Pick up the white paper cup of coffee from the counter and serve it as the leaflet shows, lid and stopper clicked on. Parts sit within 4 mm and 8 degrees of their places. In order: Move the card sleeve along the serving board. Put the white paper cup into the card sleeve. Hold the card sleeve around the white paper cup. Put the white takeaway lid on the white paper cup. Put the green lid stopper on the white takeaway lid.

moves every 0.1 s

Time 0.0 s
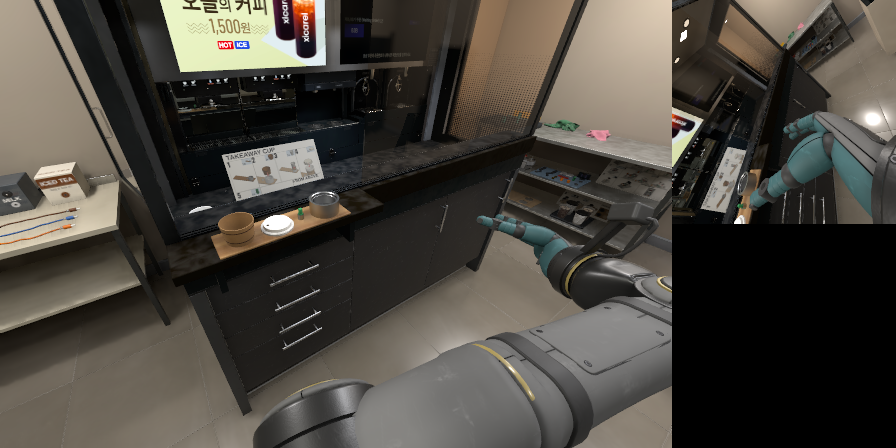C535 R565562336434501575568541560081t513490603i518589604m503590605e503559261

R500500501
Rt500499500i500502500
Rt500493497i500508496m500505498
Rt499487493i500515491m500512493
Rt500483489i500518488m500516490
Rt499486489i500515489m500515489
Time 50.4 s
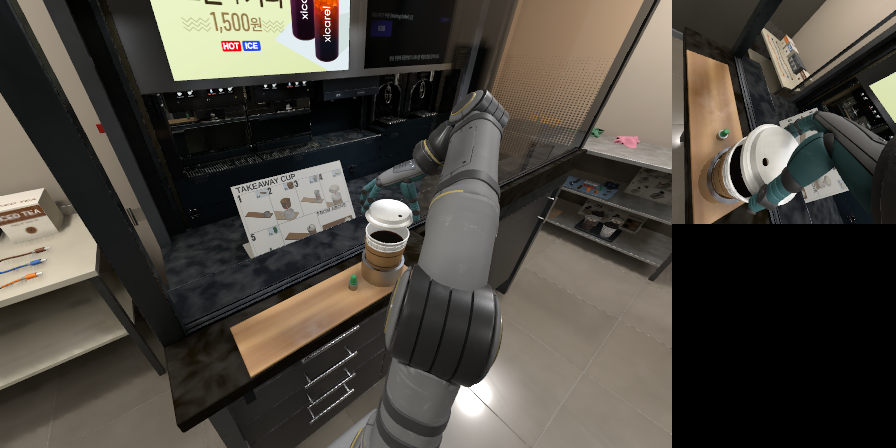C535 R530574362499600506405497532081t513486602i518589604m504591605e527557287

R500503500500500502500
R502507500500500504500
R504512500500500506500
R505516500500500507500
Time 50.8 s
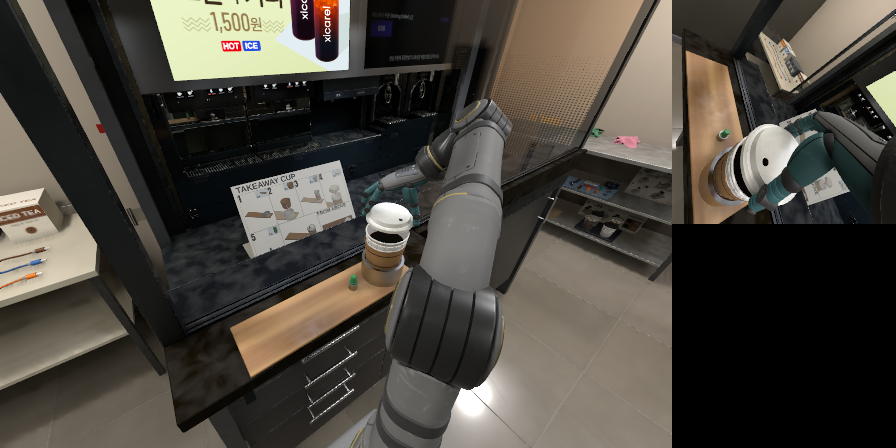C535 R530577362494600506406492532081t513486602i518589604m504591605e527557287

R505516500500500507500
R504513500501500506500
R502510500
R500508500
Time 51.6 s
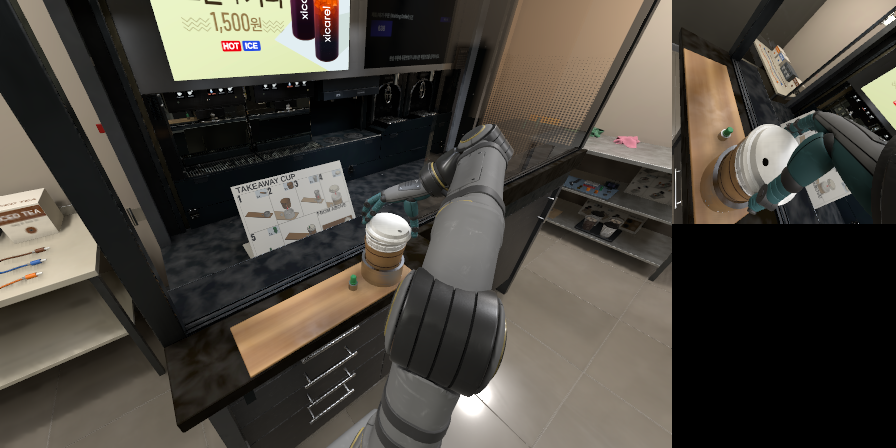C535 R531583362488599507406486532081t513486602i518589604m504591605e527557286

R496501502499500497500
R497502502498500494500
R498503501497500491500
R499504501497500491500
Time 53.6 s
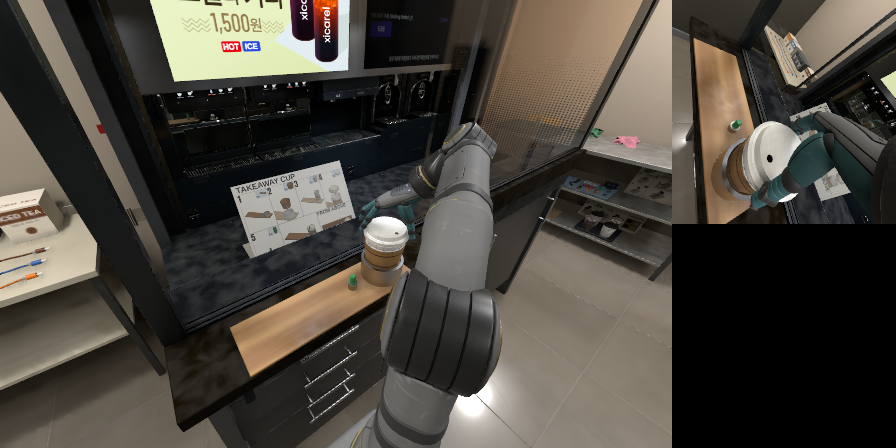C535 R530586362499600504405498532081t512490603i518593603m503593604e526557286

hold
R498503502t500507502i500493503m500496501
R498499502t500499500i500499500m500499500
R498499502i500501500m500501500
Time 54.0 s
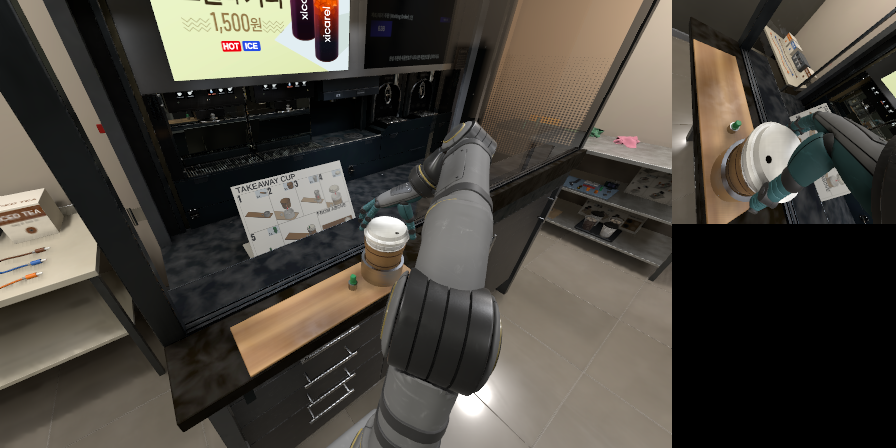C535 R530586362499600503405498532081t512486602i518593603m503593604e526557286

Rt500500501i500502499m500502499
Rt500501500i500503498m500503498
Rt500499500i500503498m500504498
Rt500494497i500507495m500508495
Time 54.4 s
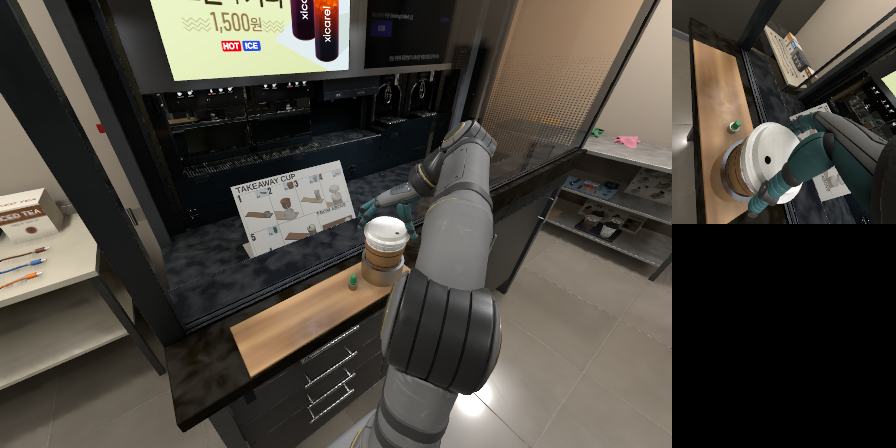C535 R530586362499600503405499532081t512485601i518596601m503597602e526557286

Rt501489493i500508494m501509493
Rt500491494i500504497m501505496
Rt500497497i500500499m501501499
Rt500502500i500499501m500497502
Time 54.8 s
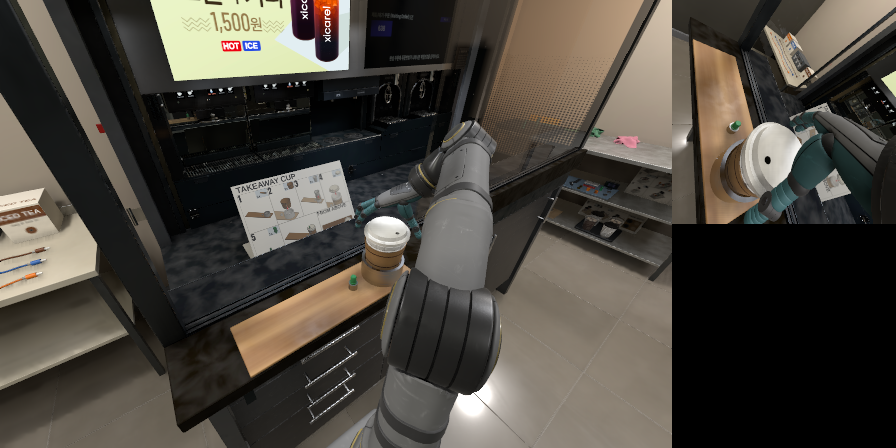C535 R530586362499600503405498532081t512476596i518601597m504603597e526557286

R500496501i500499501
R500491501
R498482500500501500500t500504503i500496503m500496503
R496472498500503500500t500510506i500490506m500491506
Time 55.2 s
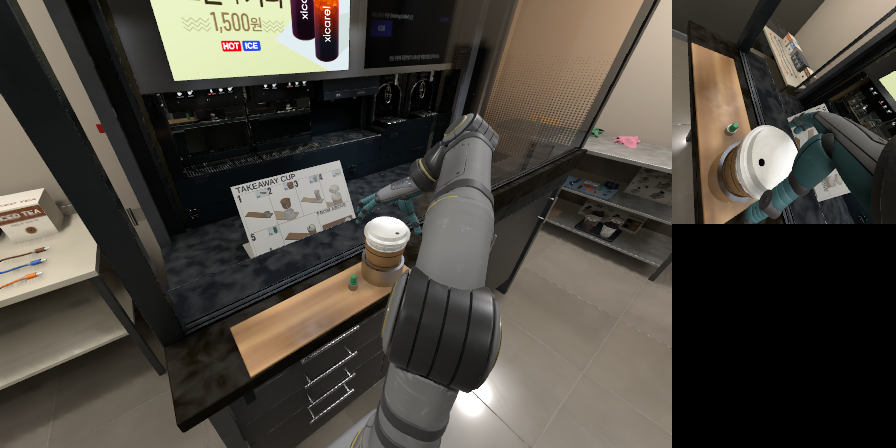C535 R530582362499600503406498533081t512480598i518599599m503599600e526557286

R488472493501509499500t500510506i500487507m500488506
R478482487502518498500t500508504i500486505m500488504
R468494481502526498500t500506503i500488503m500488502
R463501477502531497500t500509502i500491501m500489500e459499442
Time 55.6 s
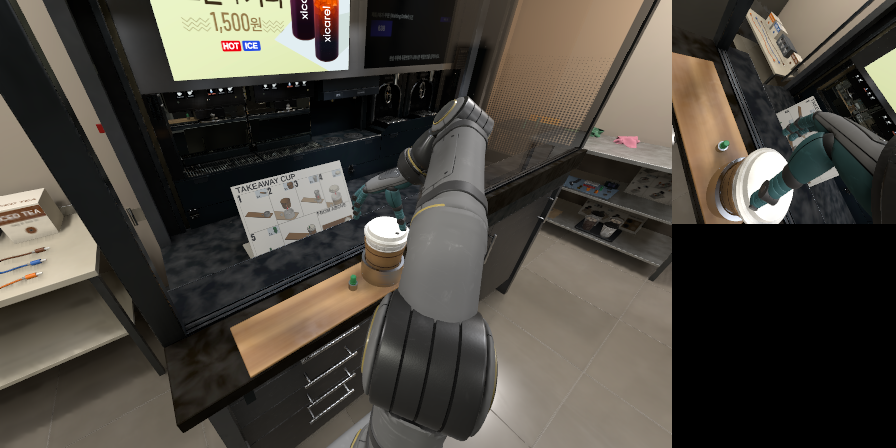C535 R522576357502600504415499552080t512490603i518582605m503583605e521555278

R465508478502530497500t500511501i500490500m500488500
R470517482502526497500i500489500m500488500
R479527488502518498500t500510500i500489500m500488500
R488535493501510499500t500513500i500488500m500488500
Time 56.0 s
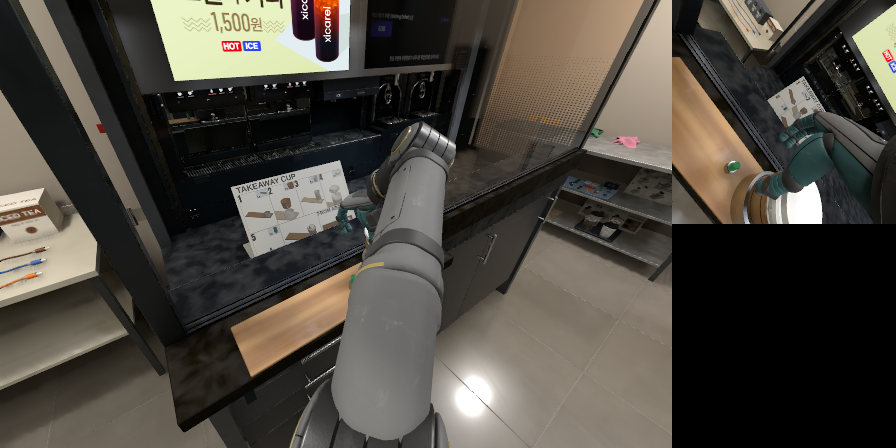C535 R513582351507600506433500574054t512503604i518569606m503569605e509557261

R495540498t500513500i500488500m500488500
R499542500t500512500i500495500m500495500
R500541501t500511500i500495500m500495500
R500538501t501502500m500498500
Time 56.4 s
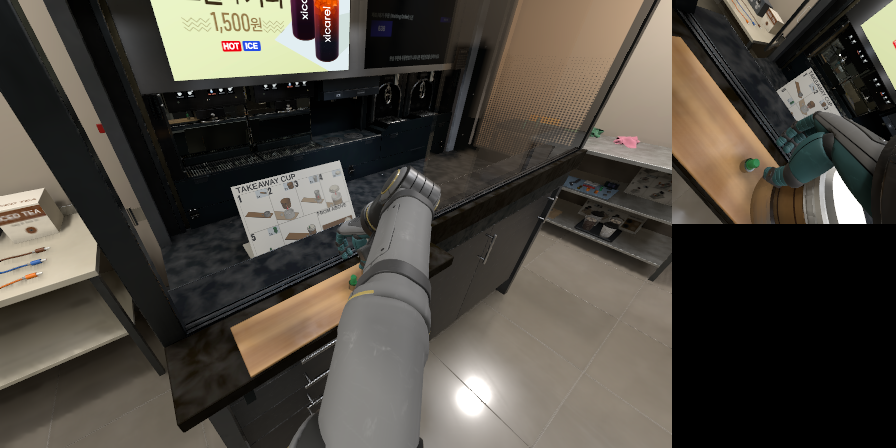C535 R512596351507600506435500576030t512517604i518560606m503560605e506559257

R500533501m500498500
R500526500t500503500m500499500e497501499
R500520500i500494500m500495500
R500515501t500505500
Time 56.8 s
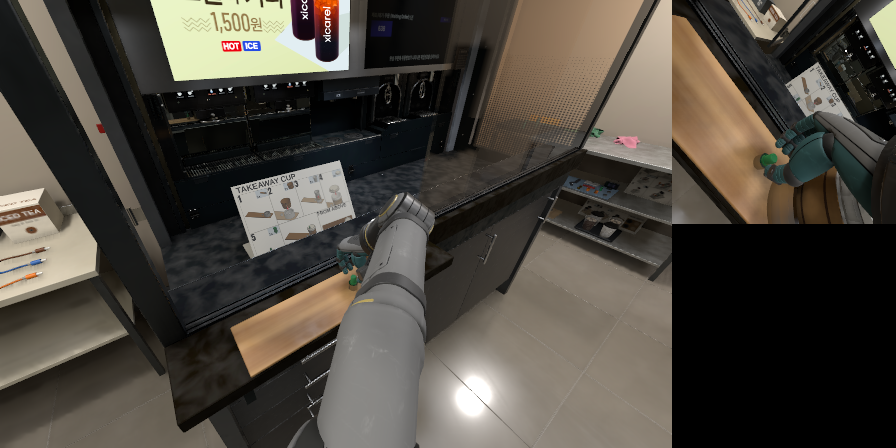C535 R512605351507600506435500576024t513519605i518555606m503556605e506559256

R500511501t500505500i500494500m500495500
Rt500505500i500494500m500495500
R500503501t500505500i500494500m500495500
Rt500505500i500493500m500495500
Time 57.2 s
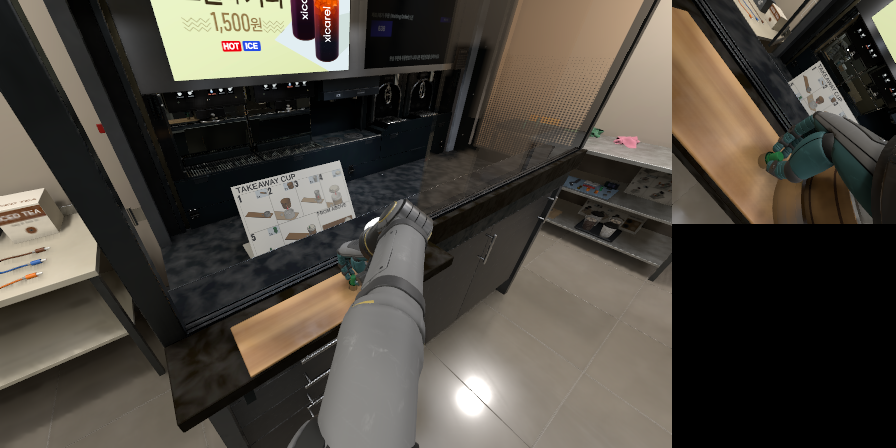C535 R512608351507600506435500576012t513525605i518548606m503550605e506559256

Rt500505500i500493500m500495500
Rt500501500m500495500
Ri500498499m500494500
Rt500504499i499495498m500499499
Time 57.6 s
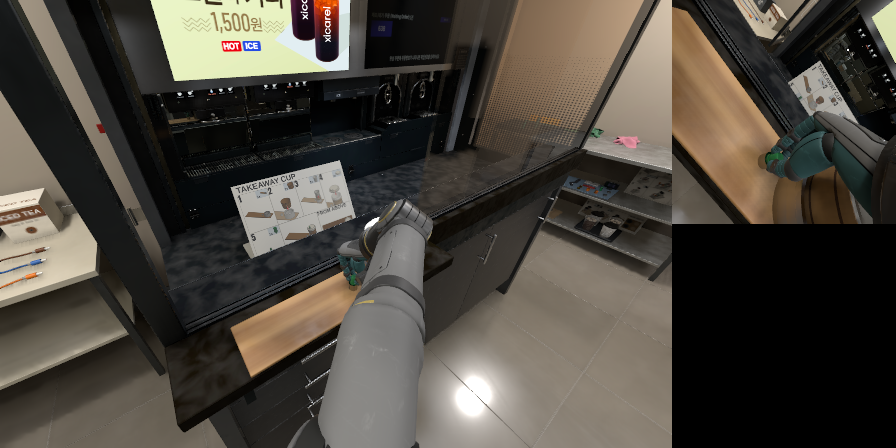C535 R512608351507600506435500576007t513525605i518545606m503544606e506559256

Rt501509498i499493498m500500499
Rt501510498
Rt501508498
Rt501506498m500499499
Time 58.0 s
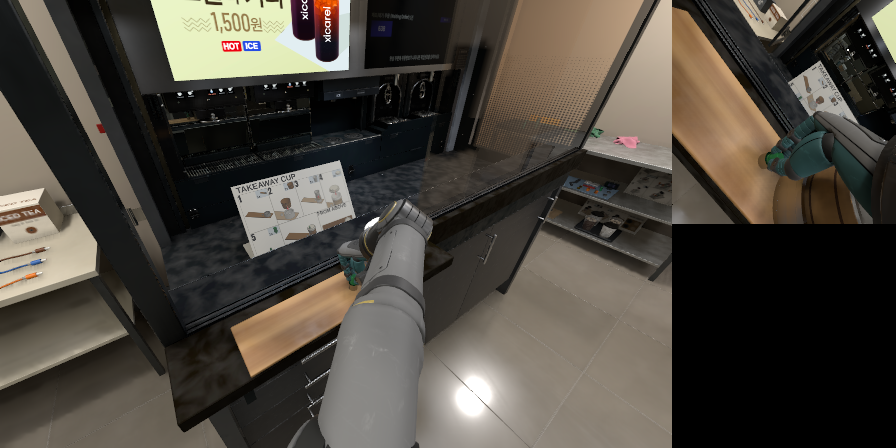C535 R512608351507600506435500576006t513527605i518545606m503546605e506559256

hold
Rt501507498
hold
hold
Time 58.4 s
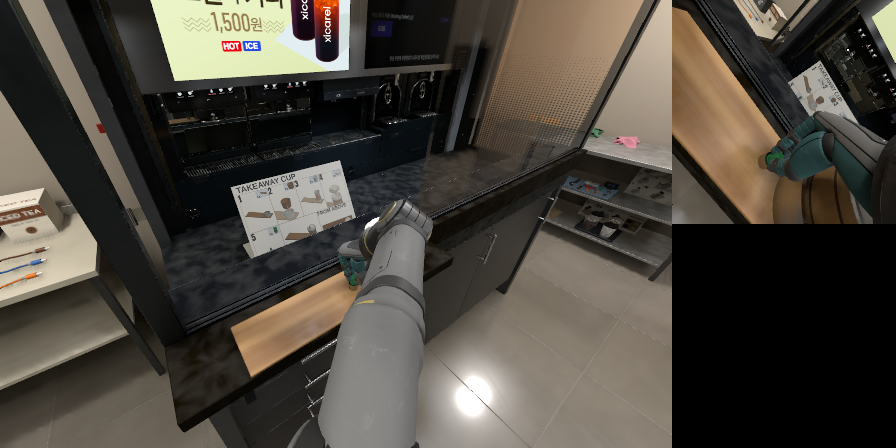C535 R512608351507600506435500576006t513526605i518545606m503545605e506559256

R501500501
Rt501508498
hold
hold
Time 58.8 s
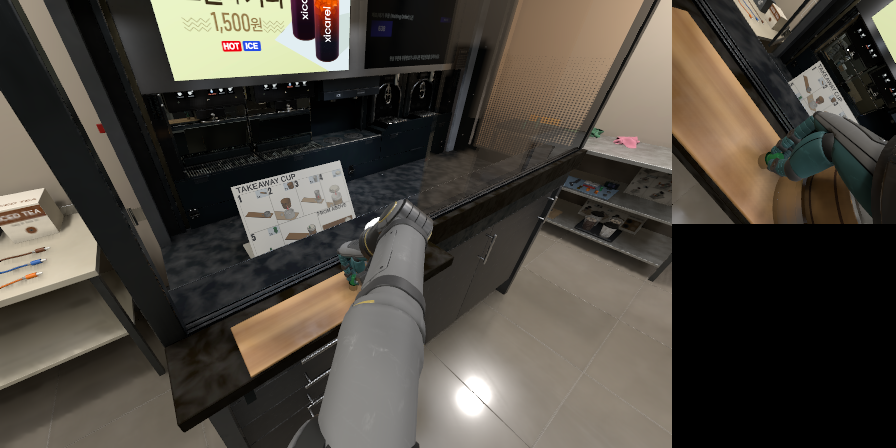C535 R513608351507600506435500576006t513527605i518545606m503545605e506559256

R501495501
R501490501t501508498
R501484501
R501478501t501509498i499493498
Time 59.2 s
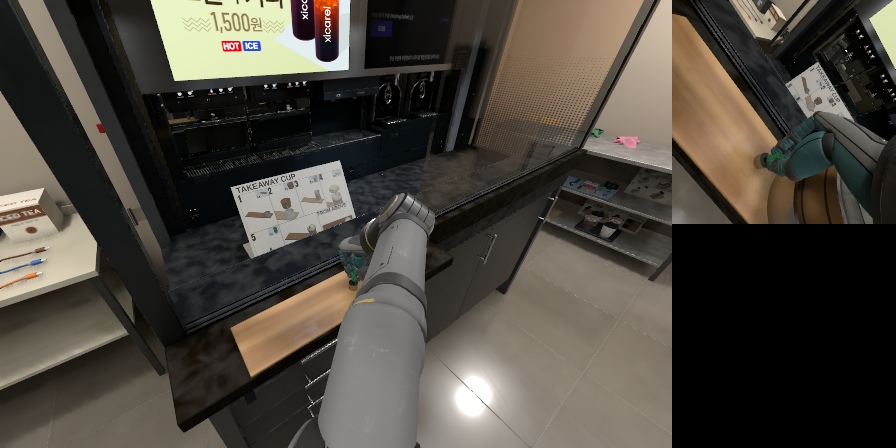C535 R513604351507600506435500576006t512527605i518544606m503546605e506559256

R500469501
R500460501
R500451501
R501445501e503497511
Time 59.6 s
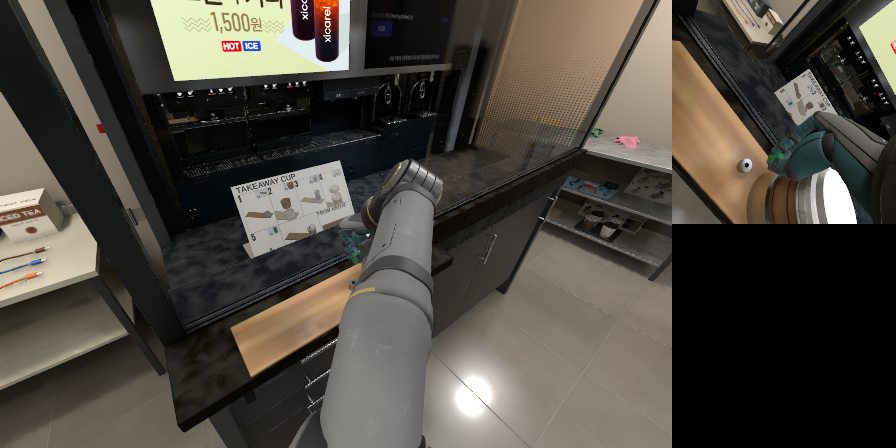C535 R513590351507600506434500576006t512527605i518544606m503546605e507559257

R506443503e506495516
R513448504
R526464508
R538482512
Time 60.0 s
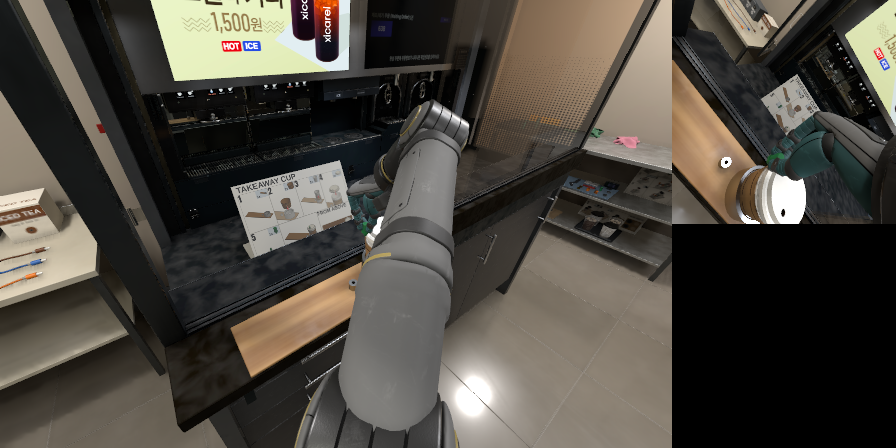C535 R518574352507600506435500576006t512527605i518544606m503546605e510557263

R544495513
R543501513
R534502510
R524502508
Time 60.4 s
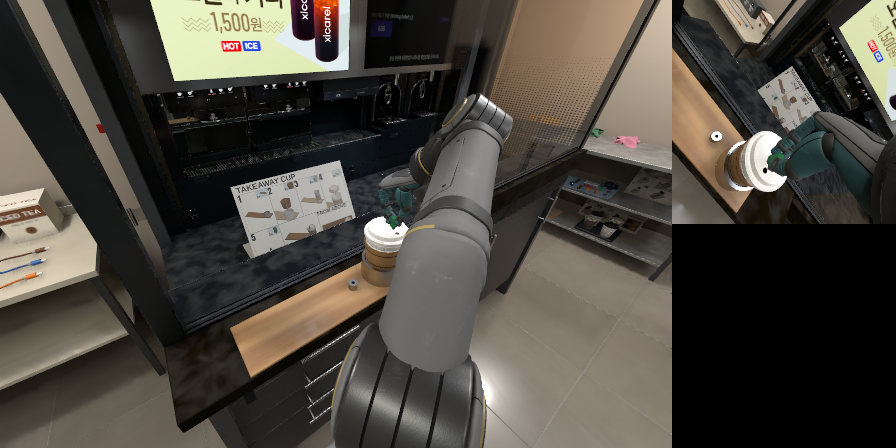C535 R532574356507600506434500576006t512527605i518544606m503546605e515555270

R513501505
hold
hold
hold
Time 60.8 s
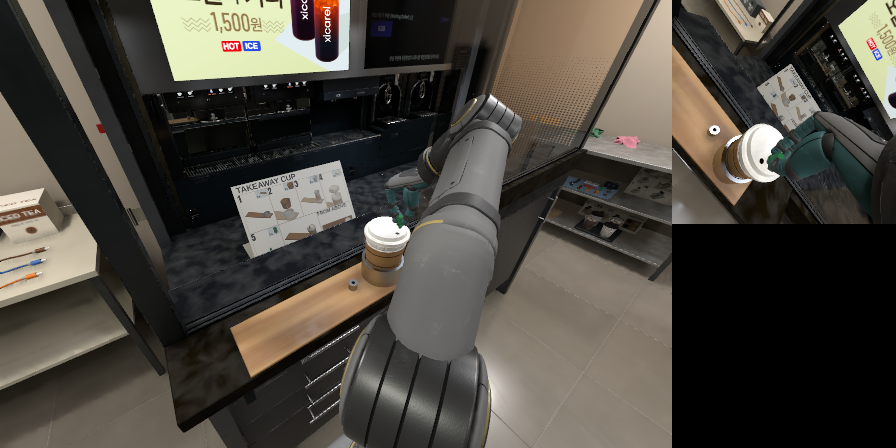C535 R534574357507600506434500576006t512527605i518544606m503546605e517555272

R500500501
hold
hold
R499502501500500501500
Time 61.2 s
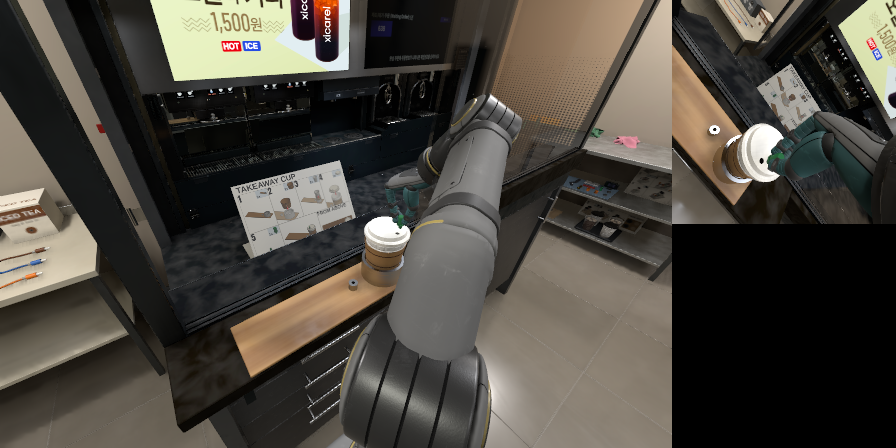C535 R534574357507600506435500576006t512527605i518544606m503546605e517555272

R499504501
R498506501501500501500
R498506501501500501500t503509497i500493497m500499500
R498506501
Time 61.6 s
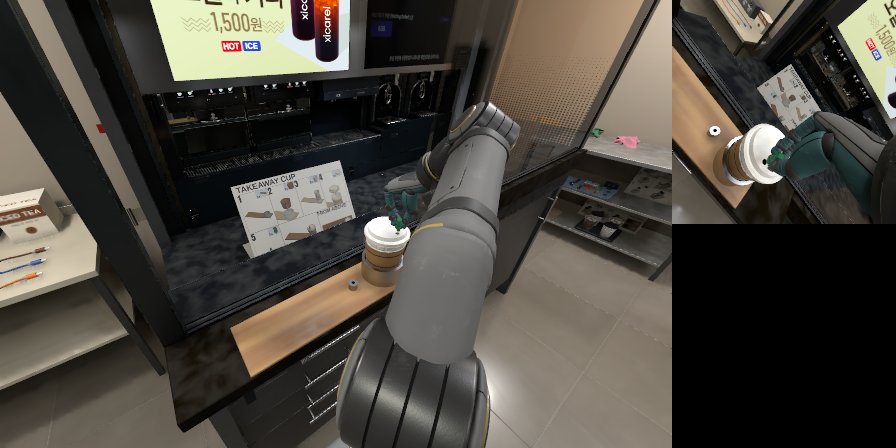C535 R533576357505600506435499576005t512527604i518544606m503546605e517555271

R499506501
R500506501
R500506501
R500504501
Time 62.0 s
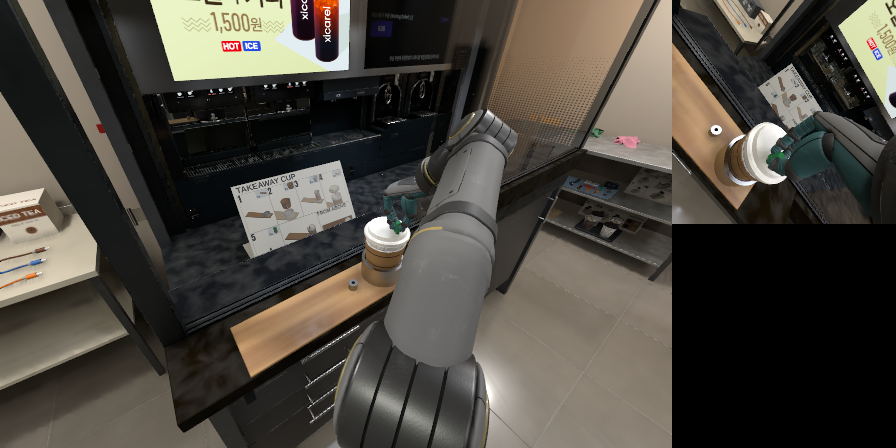C535 R533578357505600507434498576005t513528604i519545606m503546605e516555270

hold
hold
hold
hold
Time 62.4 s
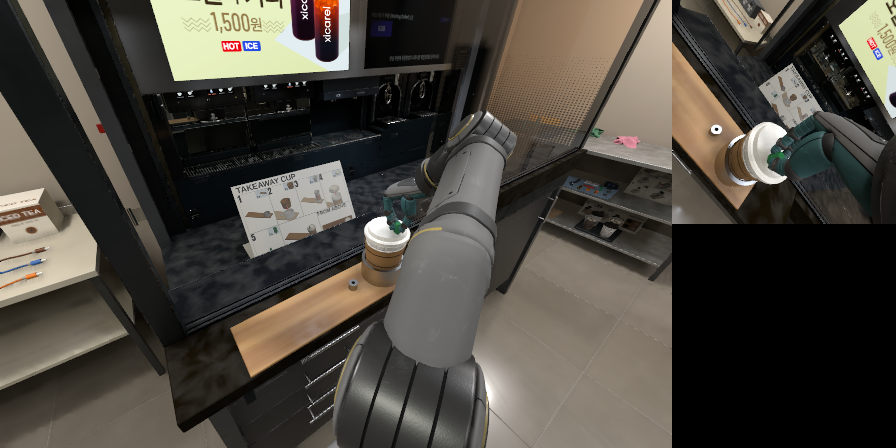C535 R533578357505600507434498576005t513528604i519545606m503546605e516555270

hold
R499500500
hold
hold
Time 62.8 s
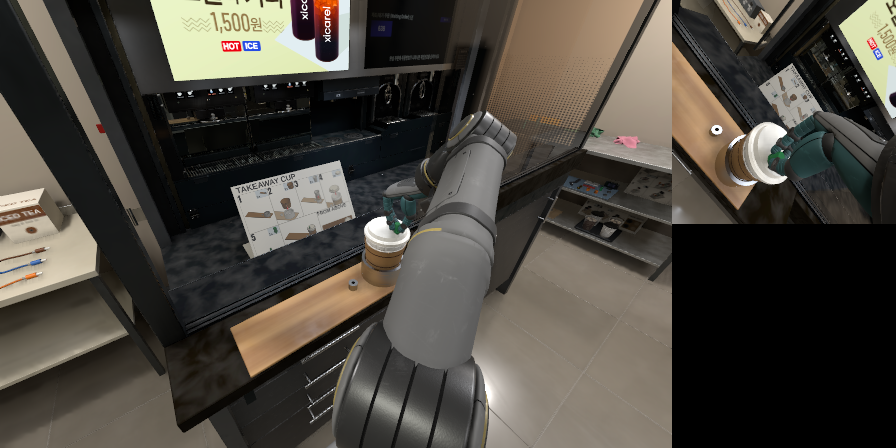C535 R533578357505600507435498576005t512528604i519545606m503546605e516555270

hold
R500503501t503509498i498491497m500498499
R500505501t503515495i498487495m500496498
R500506501t504516494i498486494
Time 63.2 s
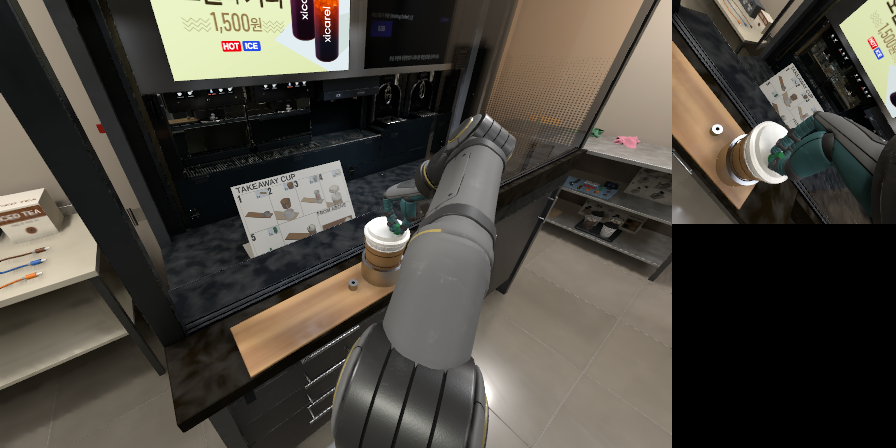C535 R533579357505600507435498576004t513528604i519543606m503545605e516555270

R499506501t503517494m501495498
R499508501
R499508502i497490496
R499508502
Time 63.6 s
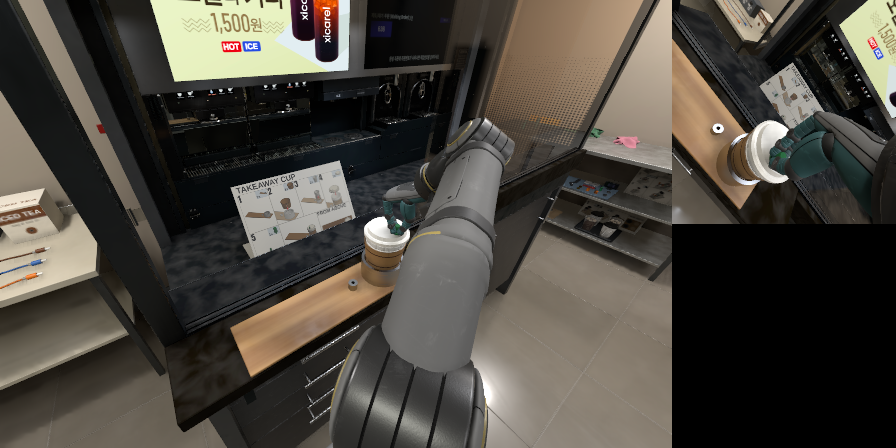C535 R533580357505600507435498576002t512529604i519541605m503545605e515555270

Rt504516494m500497499
hold
hold
R500503502t502508498i499496498m500498500
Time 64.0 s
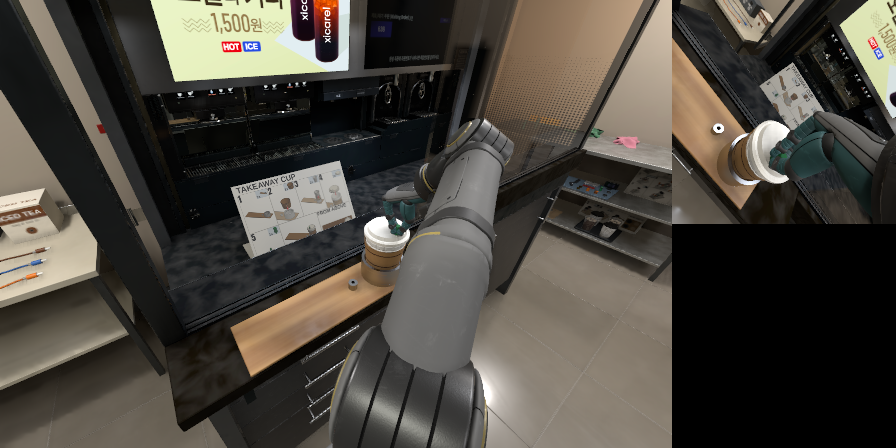C535 R533580357505600507435498576001t512529604i518540605m503545604e515555270

R500499502t500500501i500501500m501500500
R500498502t500499500m500501500
Rt500499500i500501501m500502500
Rt500499499i500502501m500502500
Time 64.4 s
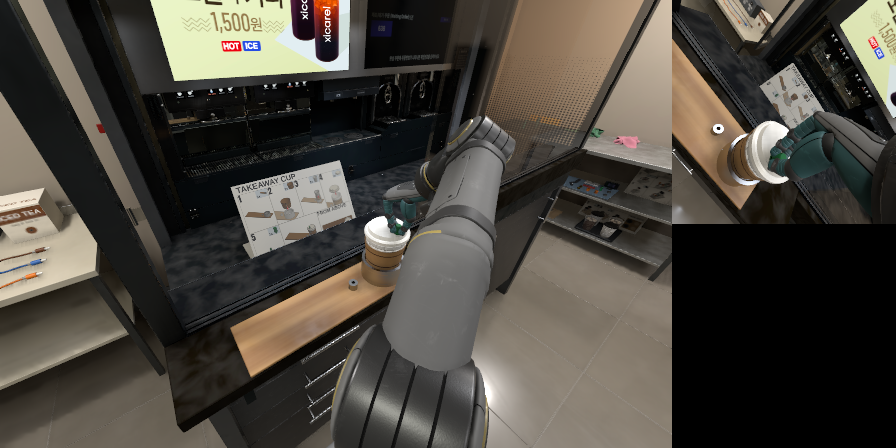C535 R533580356505600507435499576006t512527604i519543606m503548605e516555270

Rt500498500i500502501m500502500
Rt500492500i501512500m500509500
Rt501487500i500522499m500514500
Rt501487500i499521499m500513500
